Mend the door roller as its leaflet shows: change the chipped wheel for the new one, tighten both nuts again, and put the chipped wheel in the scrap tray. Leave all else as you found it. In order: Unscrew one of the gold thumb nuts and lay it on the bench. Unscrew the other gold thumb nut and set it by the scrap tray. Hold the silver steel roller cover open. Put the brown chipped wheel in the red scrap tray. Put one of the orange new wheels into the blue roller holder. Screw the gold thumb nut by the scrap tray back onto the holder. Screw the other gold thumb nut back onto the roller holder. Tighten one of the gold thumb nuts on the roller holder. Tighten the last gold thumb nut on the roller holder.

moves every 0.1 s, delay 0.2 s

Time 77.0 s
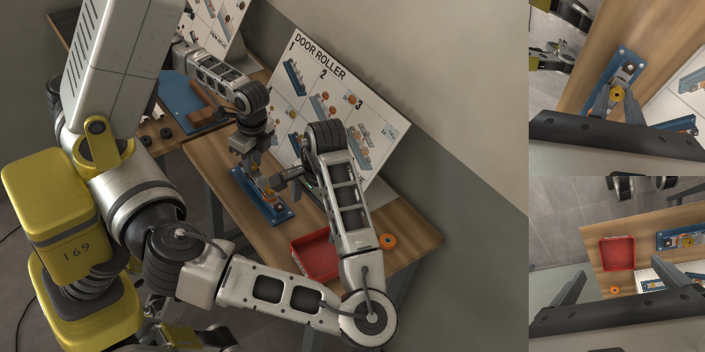C548 R527699406500600500444500583110e539676343 L495727467500600500554500584024e443677517

L499501500500445500500
L500500500500445500500e500502499
L500500500499445500500
L500500499499446500500
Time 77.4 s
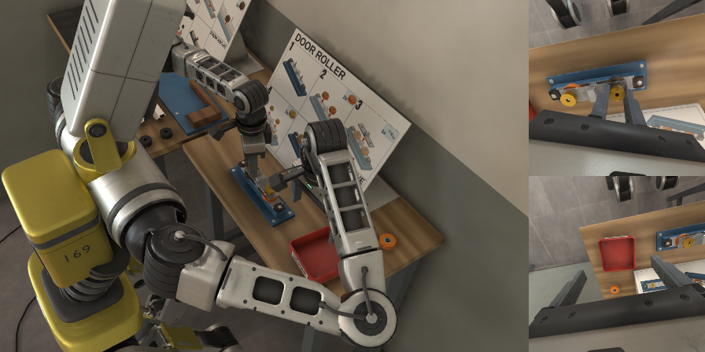C548 R527699406500600500444500583110e539676343 L495727467501600500474500597024e442679517

L499501500500447501500
L499500500500456501500e501502500
L500500499500467500500
L500500499500482500500
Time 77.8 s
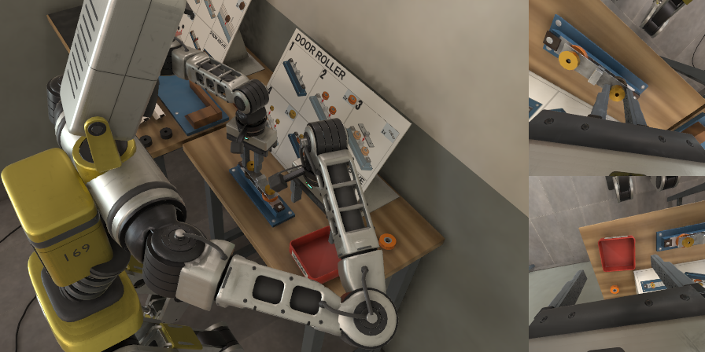C548 R527699407500600500444500583110e539676343 L495727467500600500408500540024e443681516

L500500500500494500500
hold
hold
L500499499
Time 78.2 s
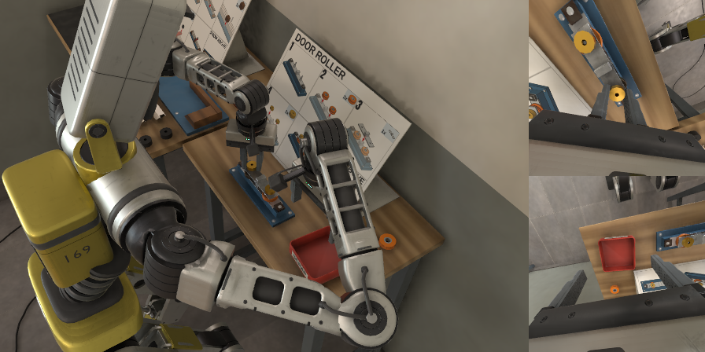C548 R527699407500600500444500583110e539676343 L495727467500600500402500518024e443681516

L500498499
L500496499
L500494500
L500493500
L500494500
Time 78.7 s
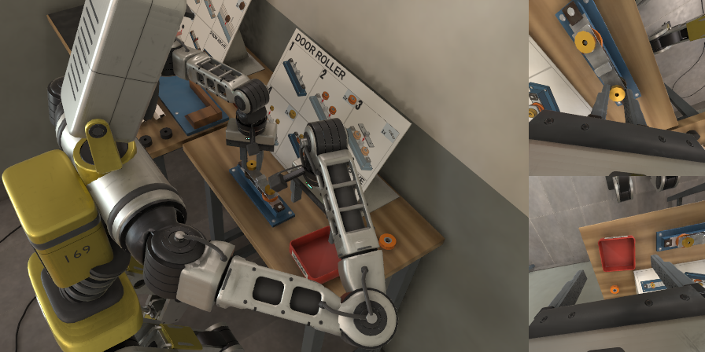C548 R527699407500600500444500583110e539676343 L495726467500600500402500518024e443681516

L500494500
L500494500
L500495501
hold
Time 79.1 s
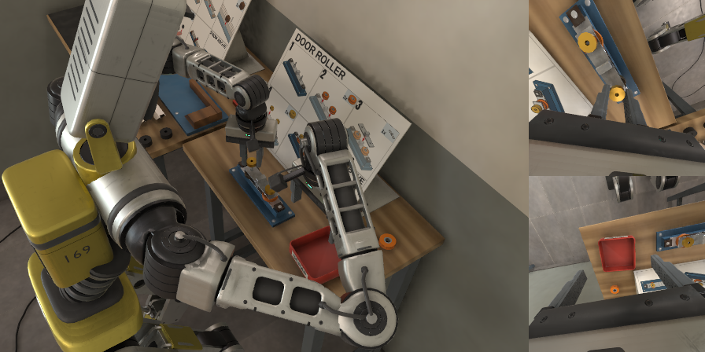C548 R527699406500600500444500583110e539676343 L495723467500600500402500518024e443679516

hold
hold
R500500501500501500497 L499501501500501500500
R499500502500503500494e500494499 L498501502500503500500
R498500503500505500500 L496500505500505500500
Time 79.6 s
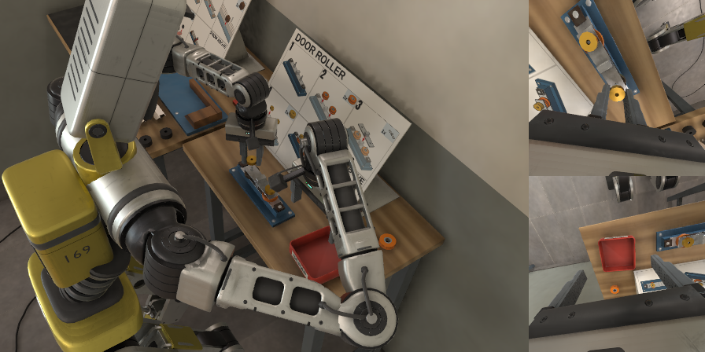C548 R527699407500600500445500583107e539676343 L495723468500600500402500518024e443679517

R497500504500507500500e501492501 L494500507500508500500
R496501506500510500500e502490503 L492501510500511500500
R495500508500512500495e502488504 L491500512500513500500
R495501509500514500500e502488505 L490499514500514500500
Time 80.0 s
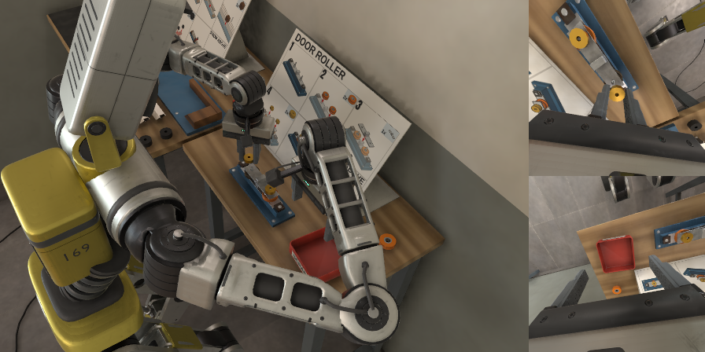C548 R526699409500600500454500589104e540672344 L492723471500600500405500530024e439679519

R495501510500515500497e502486506 L489500514500515500500
R495502511500515500500e502488507 L488502514500514501500e484502507
R495501511501516500497e502487507 L489501513500513500500
R496501509500516500500e501487506 L489502513500513500500
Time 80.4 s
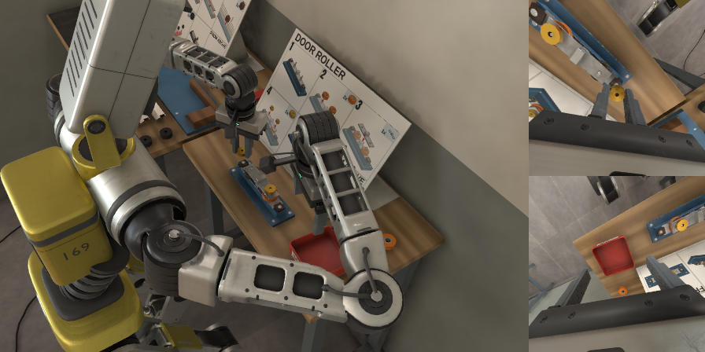C548 R523700413500600500475500597096e541667346 L488723477500600500413500550024e432677522

R496501509500515500500e501487506 L489501512500512500500
R496503509500515500500 L489503512500511500500
R496503509500516501495 L490503512500510500500
R495503510501516500500 L490505511500509501500
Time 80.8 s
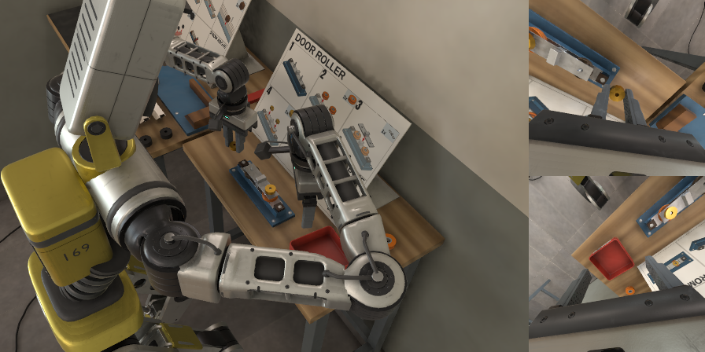C548 R522700417500600500499501600093e541662350 L483724482501600500424500565024e425677524

R494503509500515500497 L491507510500509501500
R495503509500515500500 L492510510500509500500
R496504509500515500497 L492512511501508500500
R495504510500515500500 L492513510501507500500
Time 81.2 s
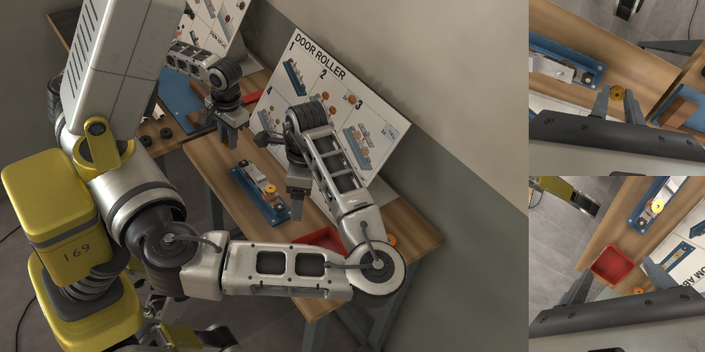C548 R520702421500600500523500597085e542662354 L479727487500600500434500575024e418678526

R495504510500516500497e500497510 L492515509500507500500
R496503510501516500500 L493516508500506500500e487504501
R496502509501515500500 L494515507500505500500
R495503509500515500500 L496512505
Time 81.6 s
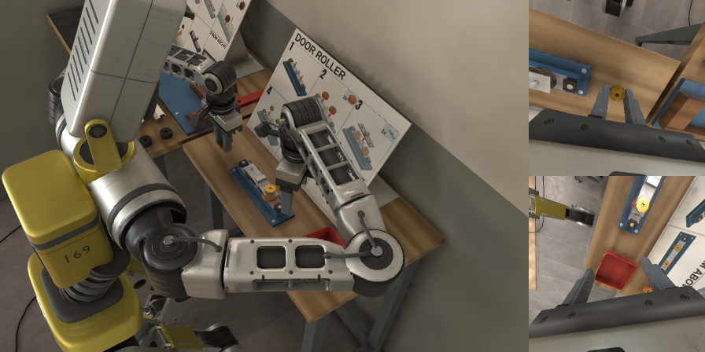C548 R518703425500600500545500589079e542661359 L476734491500600500442500582024e413680526

R496505509500516500495 L496511504500502500500
R496504509500516500500 L497507503500502500500
R495504509500515500497 L498503501
R496503509500515500500
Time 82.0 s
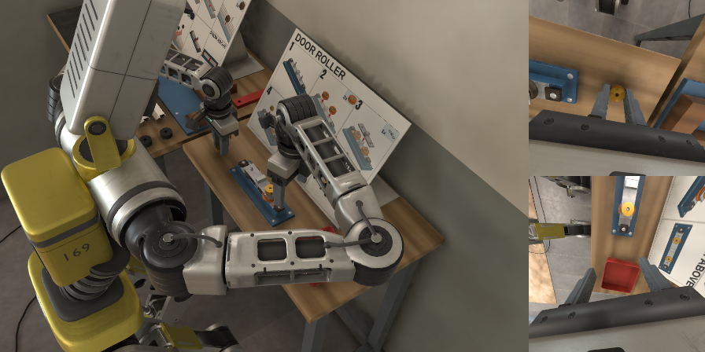C548 R516705429500600500565500576074e542661363 L474738493500600500446500584024e410681526

R496503509500516500497 L500500500
R496504509500516500500
R496505509500515500497
R496505508500515500500
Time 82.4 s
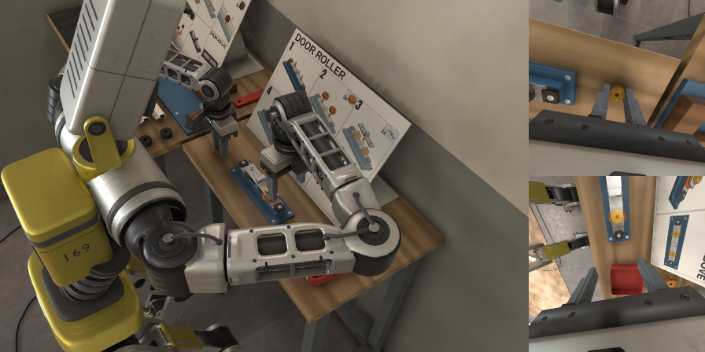C548 R514706433500600500580500560068e542661366 L474739493500600500446500584024e410681526

R496505508500515500497
R496505508501516500500
R496506508501516500500
R496506508500515500500
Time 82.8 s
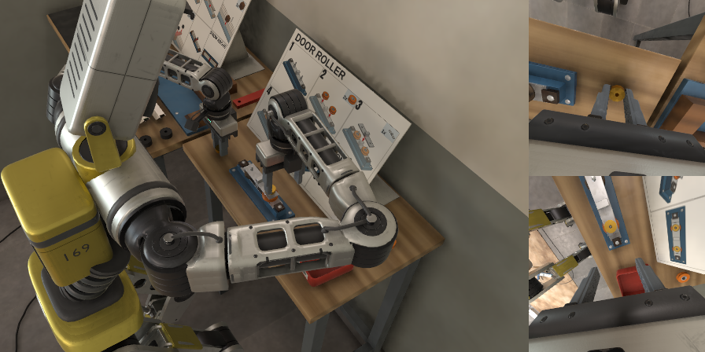C548 R512709437500600500592500540062e541661371 L474739493500600500446500584024e410681526

R496506508500515500495
R495507508500515500500
R496507508500516500497
R496507508500516500500
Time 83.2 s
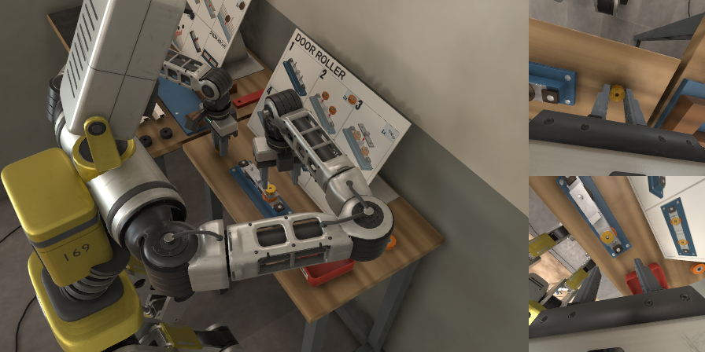C548 R510712440500600500599500514057e541663375 L474739493500600500446500584024e410681526

R496508508500515500497
R496508508500515500500
R495508508500516500497
R496508507500516500500
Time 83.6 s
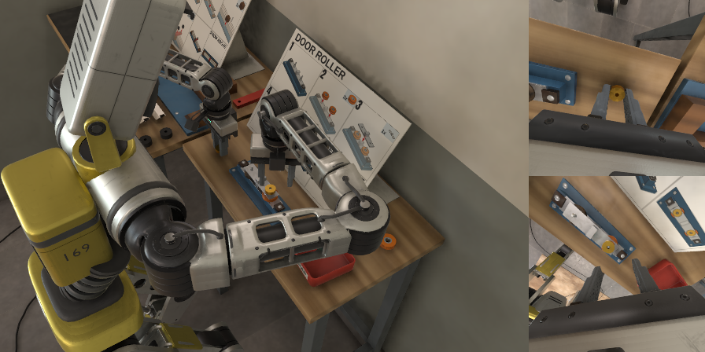C548 R509715444500600500600500493051e540664378 L474739493500600500446500584024e410681526

R496509507500515500500
R497508507500514500500
R497507507500513500495
R498506506501511500500
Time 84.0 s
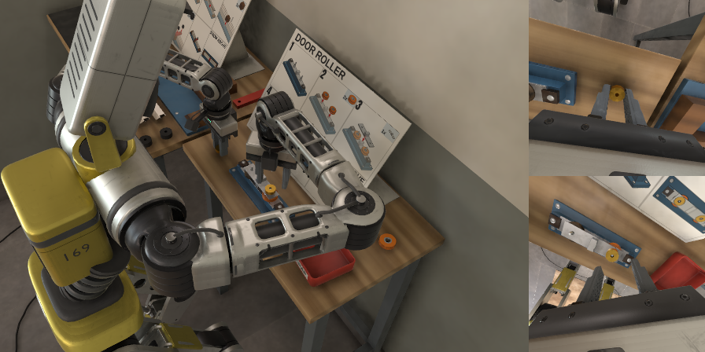C548 R507719447500600500595500467048e539666383 L474739493500600500446500584024e410681526

R498505504501508500497
R499503502500505500500
R500501502500503500500
hold
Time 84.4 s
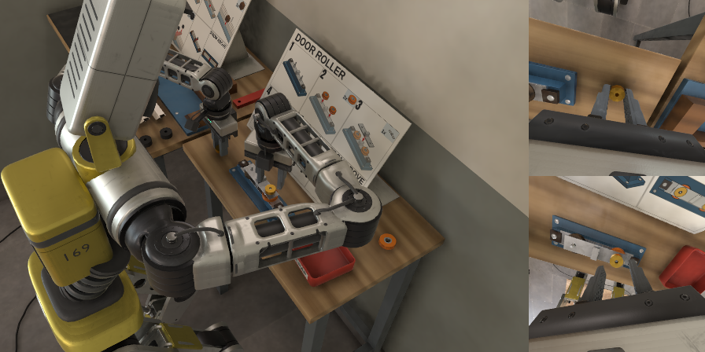C548 R506721449500600500589500455040e538667385 L474739493500600500446500584024e410681526

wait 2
L500501500
L500502500
L500503500
L501503500
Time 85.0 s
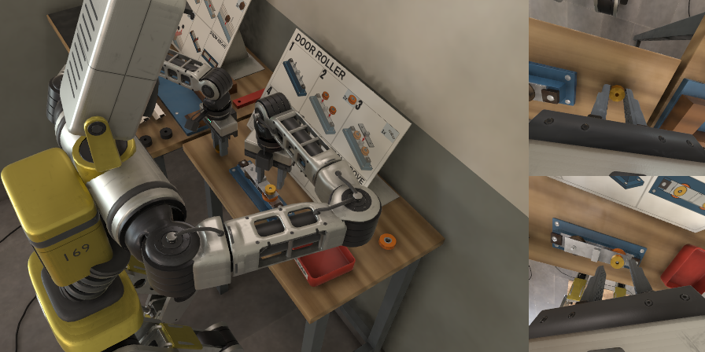C548 R506721450500600501589500454040e538667385 L474739493500600500446500584024e410681526

L500503500
L500502500
L500502500
L500502500
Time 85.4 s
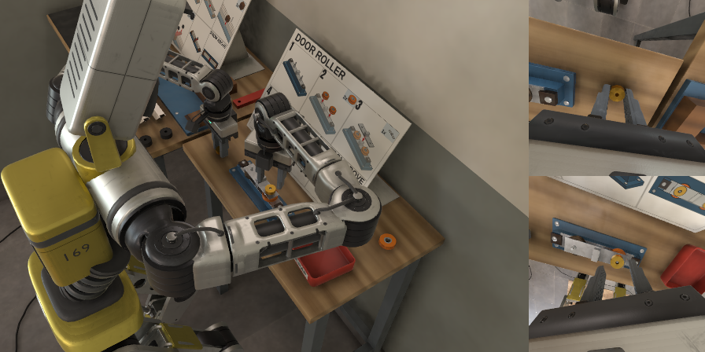C548 R506721450500600501589500454040e538667385 L474740493500600500446500584024e410681526

L500502500
hold
L500502500
hold
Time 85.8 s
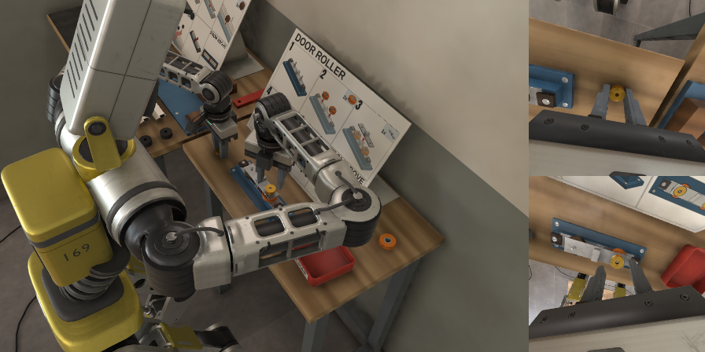C548 R506721449500600501589500454040e538667385 L474741493500600500446500584024e410682526

L500500500
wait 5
R500500500500501500495 L500500500500500500514
R500501500500503500500
R500502500500505500500
R500503500500508500500
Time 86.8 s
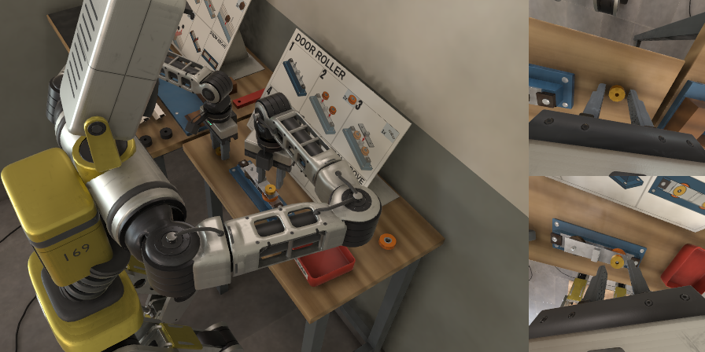C548 R506721450500600501588500453035e538667385 L474741493500600500446500584038e410682526

R500504500500511500500 L500499500
R500505500500514500500 L500497500
R500505500500516500500 L500492500
R500505500500516500500 L500489500
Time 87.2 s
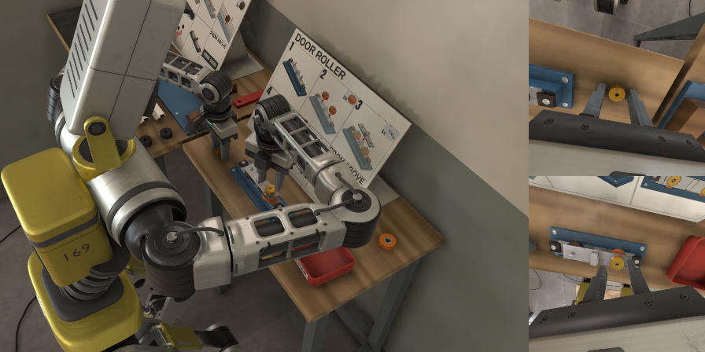C548 R506723449500600501579500439035e538668385 L474740493500600500446500584038e410682526

R500506500500517500500 L500486501
R500506500500517500500 L500484500
R500506500500517500500 L501482500
R500506501500517500500 L500482499499501500500
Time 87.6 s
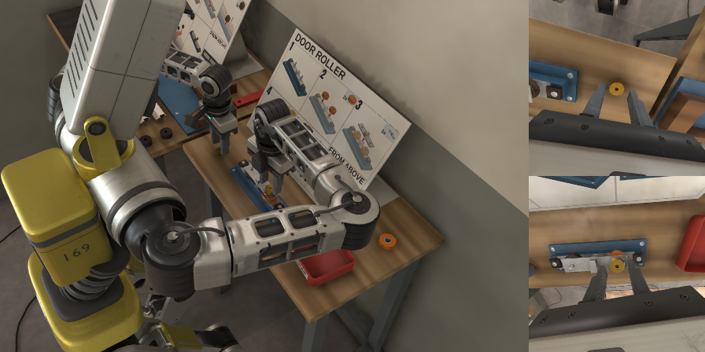C548 R506725450500600501561501421035e538670385 L474734493500600500446500584038e410679526

R500505501500516500500 L500483499
R500505500500514500500 L500484500500500500500
R500505499500512500500 L500486501
R500503499500509500500 L499488501
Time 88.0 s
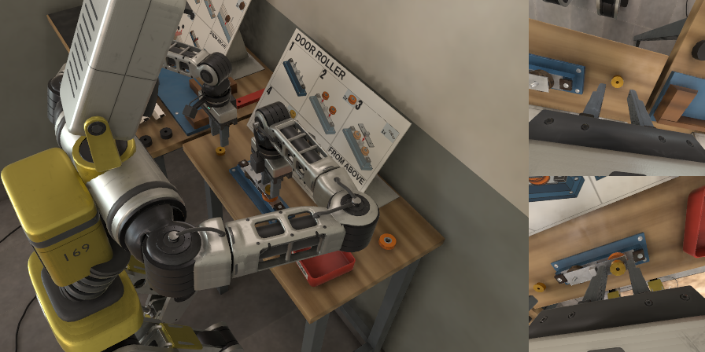C548 R506728450500600501540501408035e538672385 L474727493500600500446500584038e410677527

R500502500500506500500 L499492500
R500501500500504500500 L500495500
hold
hold
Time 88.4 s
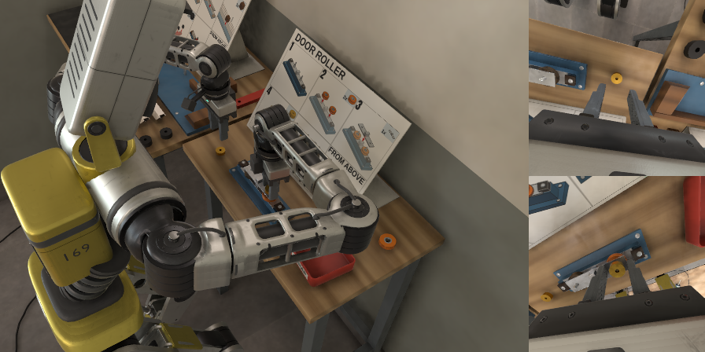C548 R506729450500600501530501405035e538673385 L474723493500600500446500584038e410675527

hold
R500500500500500500482
R501500500
hold
R501500500
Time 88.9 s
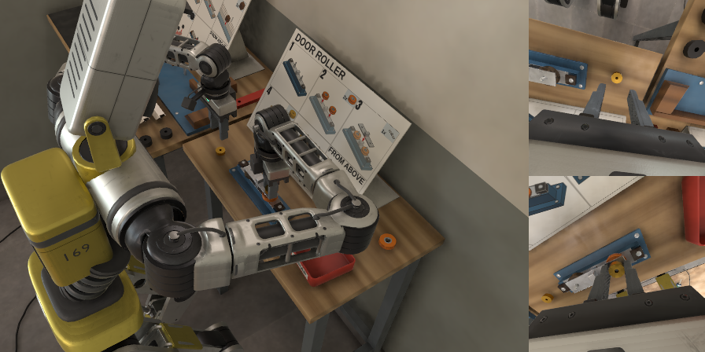C548 R506729449500600500530500405024e538673385 L474723493500600500446500584038e410675527

hold
R501500500500500500490
hold
hold
hold
R501500500500499500500
hold
R501500500500498500500
R500500500500500500500
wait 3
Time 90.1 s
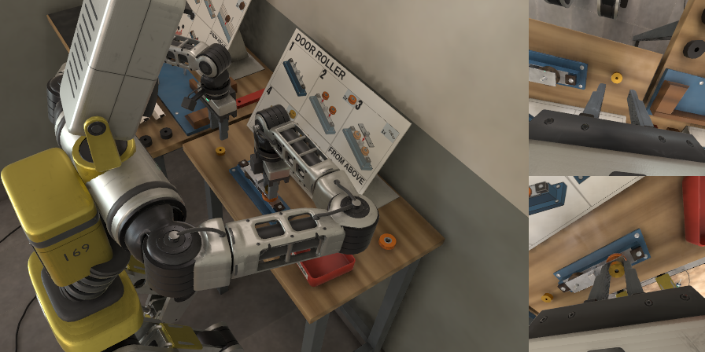C548 R506729449500600500530500405024e538673385 L474723493500600500446500584038e410675527

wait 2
R500500500500499500500
R500500500500498500500
hold
R500500500500498500500
R500500500500498500500
R500500500500498500500
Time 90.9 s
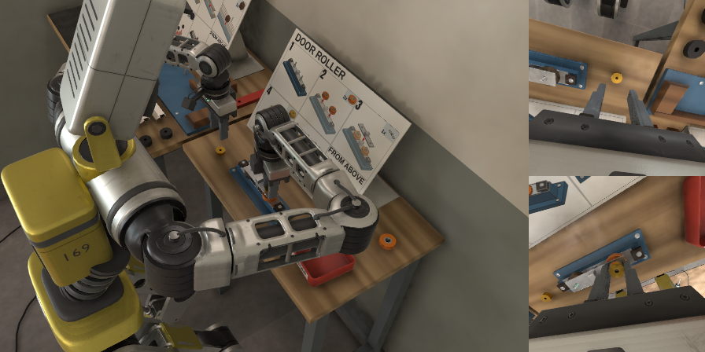C548 R506729449500600500532500405024e538673385 L474723493500600500446500584038e410675527

R500500500500496500500
R500500500500493500500
R500500500500490500500
R500500500500482500500
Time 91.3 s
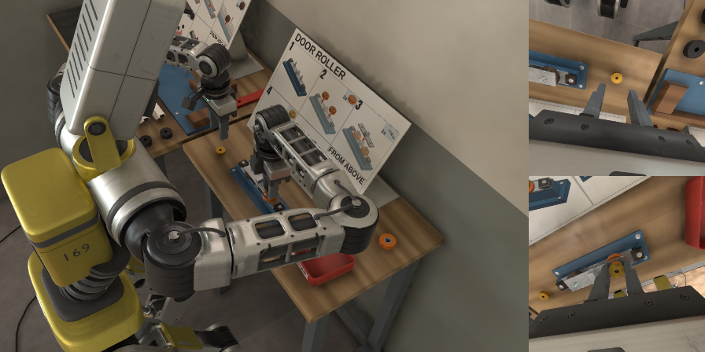C548 R506729449500600500536500407024e538673385 L474723493500600500446500584038e410675527

R500500500500473500500
R500500500500462500500
R500500500500452500500
R500500500500448500500
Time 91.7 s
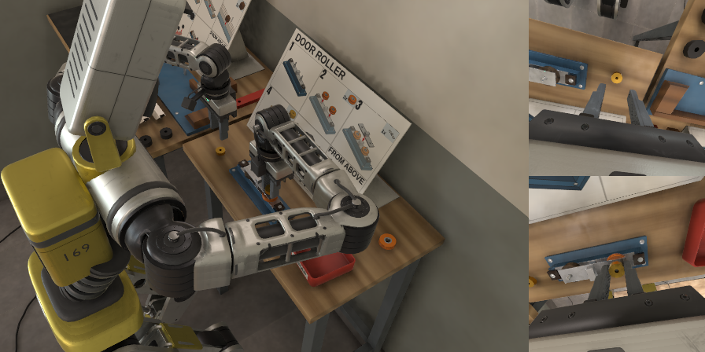C548 R506729449500600500559500420024e538672385 L474723493500600500446500584038e410675527

R500500500501447500500
R500500500501447500500
R500500500500447500500
R500500500500447500500
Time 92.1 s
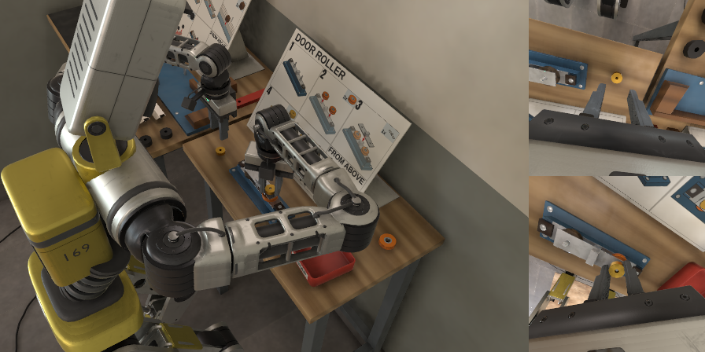C548 R506729449500600500600500492024e538671385 L474723493500600500446500584038e410675527

R500500500500447500500
R500501500500447500500
R500501500501447500500
R500501500501448500500
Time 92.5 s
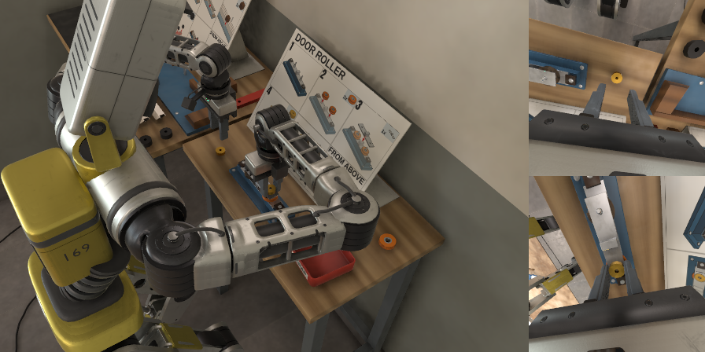C548 R506729449499600500575500566024e538670385 L474723493500600500446500584038e410675527

R500501499501448500500
R500501499500447500500
R499501500500447500500e500495501
R499501500500447500500
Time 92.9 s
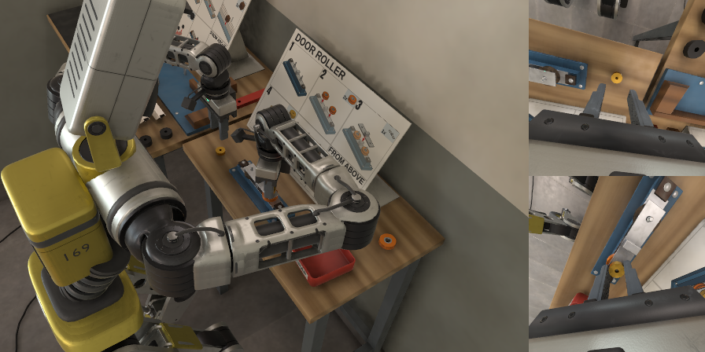C548 R506729450499600500505500600024e538669385 L474723493500600500446500584038e410675527

R499501500501447500500
R499501499501447500500
R499501499501448500500
R499501499500457500500
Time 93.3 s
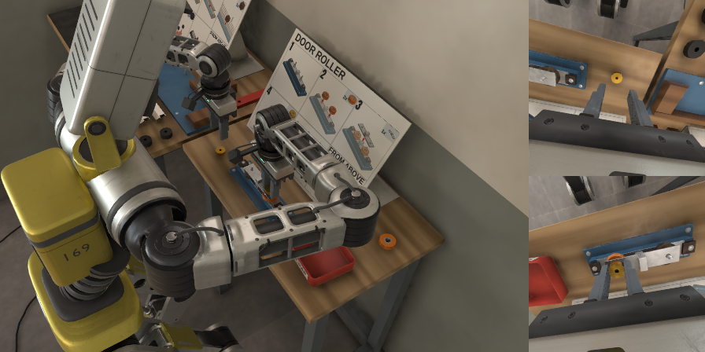C548 R506729450500600500432500573024e538668385 L474723493500600500446500584038e410675527

R500501499500468500500
R500501499500482500500
hold
hold
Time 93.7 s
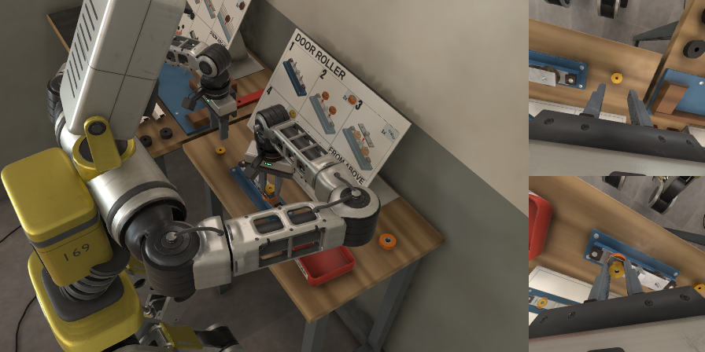C548 R506728450500600500404500527024e538667385 L474723493500600500446500584038e410675527

R500500500500500500500
hold
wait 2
R500500500500501500515
R500500500500501500509
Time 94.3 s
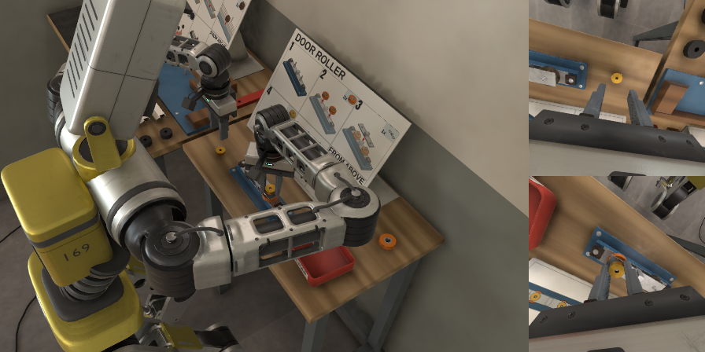C548 R506728450500600500402500522024e538667385 L474723493500600500446500584038e410675527

hold
R500500500
hold
R500500500500510500500
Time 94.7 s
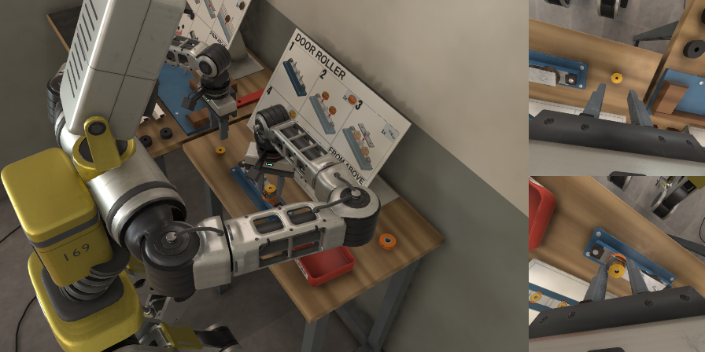C548 R506729450500600500403500522033e538667385 L474723493500600500446500584038e410675527

R500500500500523500500
R500500500500537500500
R500500500500548500500
R500500500500553500500
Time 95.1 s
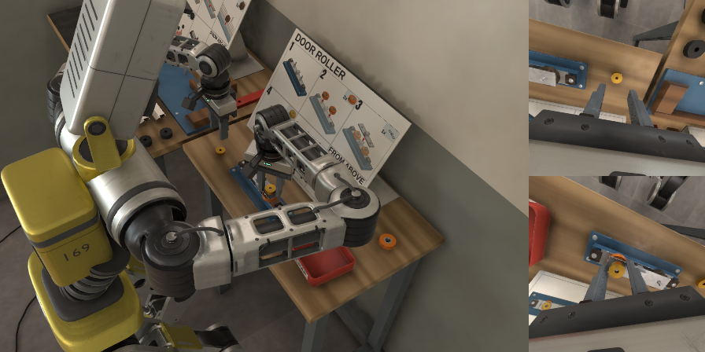C548 R506729450500600500415500553033e538668385 L474723493500600500446500584038e410675527

R500500500500555500500
R500500500500555500500
R500500500500555501500
R500500500500555501500
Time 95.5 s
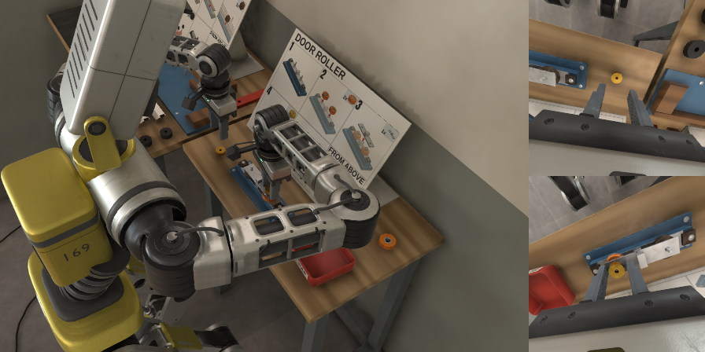C548 R506729450500600500480500598033e538669385 L474723493500600500446500584038e410675527

R500500500500555500500
R500500500500554500500e500499500
R500500499500554500500
R500500499500555500500
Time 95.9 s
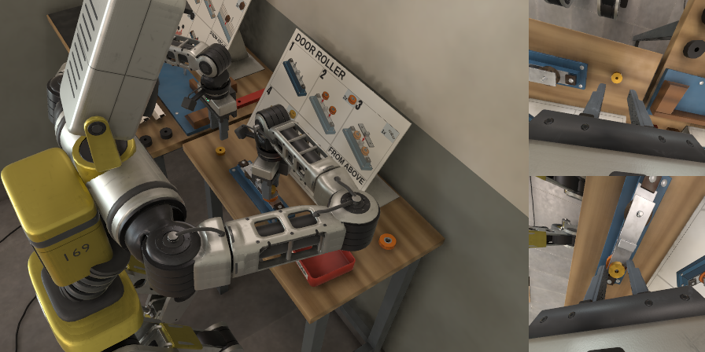C548 R506728450500600501550500586033e538670385 L474723493500600500446500584038e410675527

R500500500500555500500
R500500500500555501500
R499500500500555501500
R500500500499555500500
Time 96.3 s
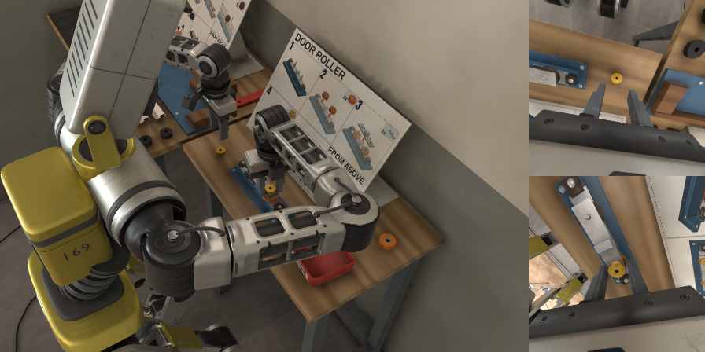C548 R506728449500600501599500511033e538671384 L474723493500600500446500584038e410675527

R500500501499554500500
R500500501500554500500
R500500500500554500500e500500499
R500500499500547500500
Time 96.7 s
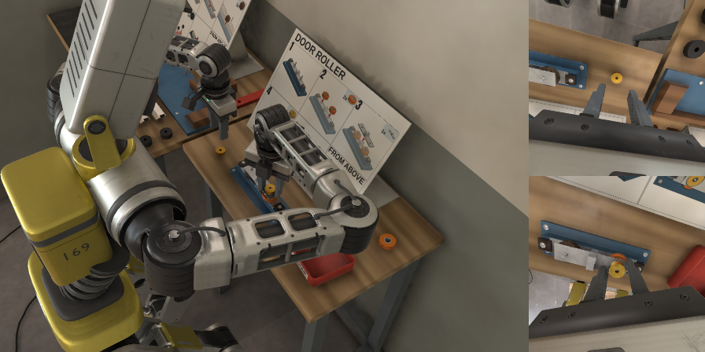C548 R506728450500600500576501434033e538673385 L474723493500600500446500584038e410675527

R500500500500536500500
R500501500500521500500
R500500500
R500500500500501500500
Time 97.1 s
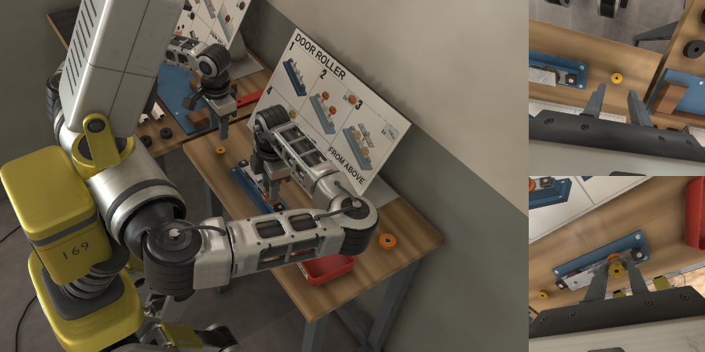C548 R506728449500600501532501405033e538673384 L474723493500600500446500584038e410675527

hold
R500500500500500500487
hold
hold
hold
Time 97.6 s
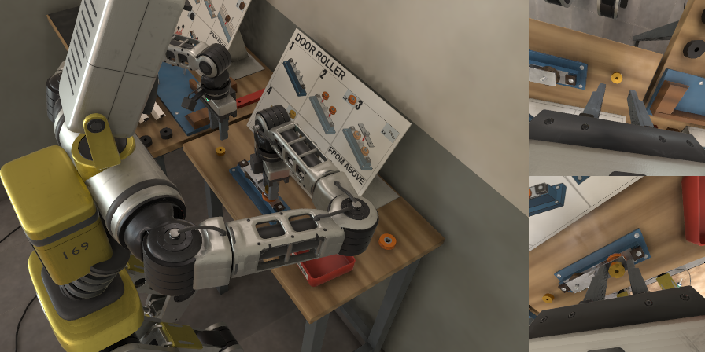C548 R506729449500600501529501404031e538673384 L474723493500600500446500584038e410675527

hold
R500499500500500500495
R500498500500499500500
R500498500500489500500
R500497500500477500500
R500497500500463500500
R500498500500452500500
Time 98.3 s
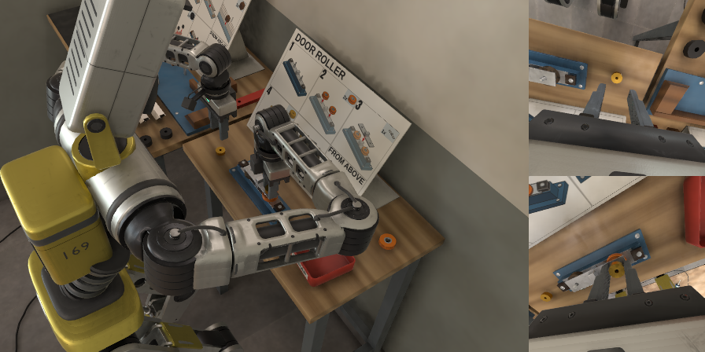C548 R506729449500600501536501407024e538673384 L474723493500600500446500584038e410675527

R500498500500447500500
R501498500500446499500
R500498500500445499500
R500498500501445500500
